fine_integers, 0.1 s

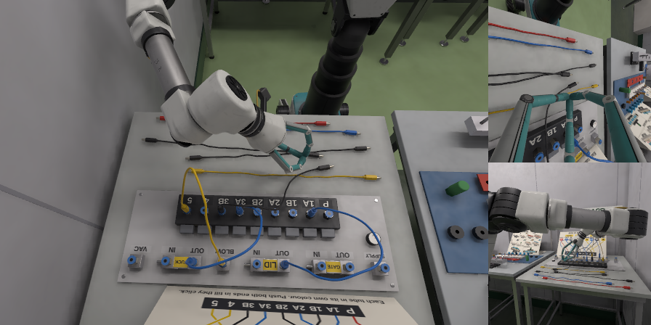R 479 -237 86, -4 61 -79, 60 65 47, 0, tips 0 -7 197, 5 3 196, -5 3 196. Base. Camera 762 -381 654, -43 0 -90, 3 100 -1
47912,-23740,8557,-8639,-26296,-8748,0,0,-748,19719,539,269,19626,-480,252,19645,0,0,0

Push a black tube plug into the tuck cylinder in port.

48288,-21196,6393,-10232,-24467,-9548,0,0,-783,19741,523,290,19722,-458,267,19740,3,-2,-2
